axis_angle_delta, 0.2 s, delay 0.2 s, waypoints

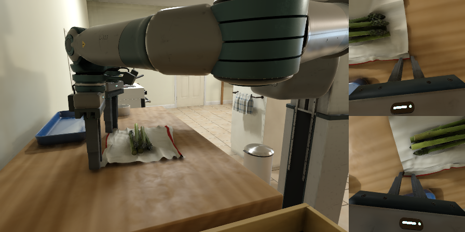R 691 10 17, 5 0 -100, 26 97 1, 32. L 681 272 16, 4 1 -100, -13 99 1, 28. Base. Camera 539 742 235, -10 -96 -24, -99 11 -2

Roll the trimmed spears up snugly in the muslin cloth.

right position: 0.0 0.0 -0.4; rotation: 0.73 -0.67 -0.08 0.2
left position: 0.0 0.0 -0.2
